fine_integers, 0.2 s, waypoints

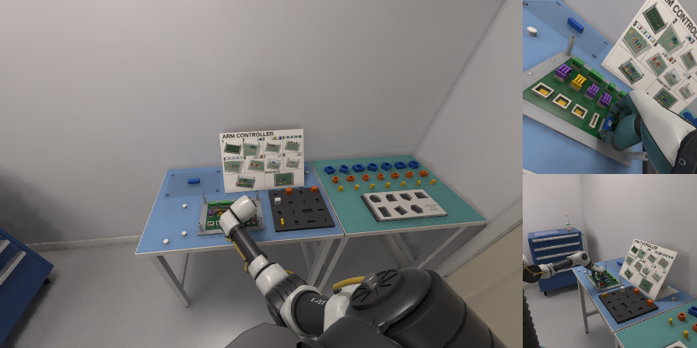R 554 -308 38, 2 1 -100, 86 -52 1, 11, tips 16 28 124, 15 64 125, 7 45 63, -11 43 56, -22 42 51. Base. Head -36 40. Camera 65 -52 761, 61 -45 -65, -59 -81 1
55406,-30809,3765,27327,15417,312,1133,1553,2795,12401,1507,6402,12526,681,4454,6262,-1054,4302,5614,-2213,4151,5076,0,0,0,-6266,6966

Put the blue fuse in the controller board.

55227,-30913,3250,27377,15443,173,0,1867,6103,11097,2145,3119,11039,679,4459,6260,-1074,4326,5607,-2152,4168,5143,0,-6,-4,-6261,6965
